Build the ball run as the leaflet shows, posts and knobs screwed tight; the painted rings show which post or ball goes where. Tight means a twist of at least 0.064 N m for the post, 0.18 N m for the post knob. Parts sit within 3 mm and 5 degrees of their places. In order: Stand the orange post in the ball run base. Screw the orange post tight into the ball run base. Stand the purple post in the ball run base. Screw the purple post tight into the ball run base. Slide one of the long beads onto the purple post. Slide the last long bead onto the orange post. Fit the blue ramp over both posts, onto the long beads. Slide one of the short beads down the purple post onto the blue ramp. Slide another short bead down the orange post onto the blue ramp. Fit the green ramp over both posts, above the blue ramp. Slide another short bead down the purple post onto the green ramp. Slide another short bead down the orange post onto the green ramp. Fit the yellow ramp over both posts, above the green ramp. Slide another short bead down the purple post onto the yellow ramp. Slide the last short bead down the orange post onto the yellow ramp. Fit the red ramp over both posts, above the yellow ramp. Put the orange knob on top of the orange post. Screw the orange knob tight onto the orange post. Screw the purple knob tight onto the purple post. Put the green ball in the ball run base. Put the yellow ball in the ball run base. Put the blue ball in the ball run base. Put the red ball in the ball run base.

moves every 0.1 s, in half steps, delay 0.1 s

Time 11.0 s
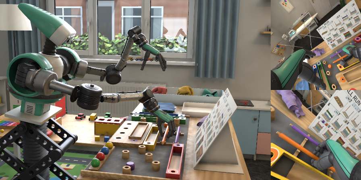C511 R541632637500600500598500480013t515532625i521560626m504560625r488560622l472561610e454573587 L526555685500600500401500516096t515512623i521394624m504394625r487393622l472396602e470571735

Rt500501500i500494500m500495500r500494500l500494500
Rt501507498i500496499m500499499
Rt502519493i499492496m500497498r500497499
Rt503531487i499488494m500495497r500496498
Rt503531487i499486494m500493497r501495498
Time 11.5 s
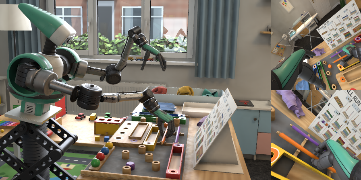C511 R541632637500600500598500480009t515534624i521557625m504558625r487557622l472555610e454573587 L526555685500600500401500516096t515512623i521394624m504394625r487393622l472396602e470571735

Ri499485494
hold
Ri500485494
hold
Lm500502500
Li498500500m500519499r500511501l500502501
Li496500500m500544485r500542494l502524507
Li495500500m501554462r502563467l506554496
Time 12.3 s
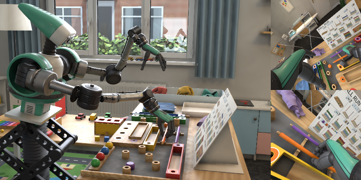C511 R541632637500600499598500480008t515535624i522557625m503558625r488557622l472555610e454573587 L526555685500600500401500516096t515512623i521394624m504400625r488396622l472396603e470571735

Lm502540457r503550448l507560468
Li498500500m502517470l505537455
Lm501504488l501510466
Lm500501494l500500486
Li500501500m500500495r500499495l500499494
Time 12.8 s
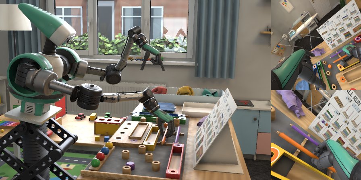C511 R541632637500600499598500480008t515535624i522557625m503558625r488557622l472555610e454573587 L526555685500600500401500516072t515512623i515395624m506457579r490461571l479462566e470571735

R503494502 Lt500494502i500506502
R503480502 L500500503500502500500t500489501i500511501e503490500
R504458505 L500496503500506500500t500489501i500515501e502484507
R501438508503502500500r501493497 L498492503500510500500t500489500i500511500e502480507
R498424513514500498500 L496488502499512502500t500489500i500510500e502480504
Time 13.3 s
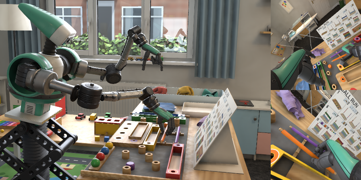C511 R541627638500600500598500480007t516535624i522558625m503558625r488556622l472555610e455571586 L525554685500600500402500517055t515502625i515407626m506457574r490460566l479461560e470570737

R492420517525500496500 L495484504499514502500t500488500i500511500e502478504
R488424519531500496500t501528487r500497498 L493480502500520500500t500489500i500511500e502474507
R488428523534500495500 L490474500500524500500t500490500i500511500e502468511
R487444528535498494500 L490474503500526500500t500490500i500505500e499464514
R486466529535498494500 L490480503499530502500t500501500e498468516
